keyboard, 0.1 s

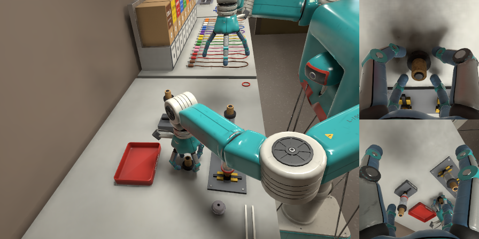R 129 307 726, 0 100 0, -16 0 -99, 126, tips 0 -73 123, 72 0 123, 0 72 123, -72 0 123. L -28 541 454, 0 100 0, -54 0 84, 57, tips 0 34 123, 35 0 123, 0 -35 123, -36 0 123. Base. Camera 564, -6 63 78, 99 10 0

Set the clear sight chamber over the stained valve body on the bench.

L> r12 x1
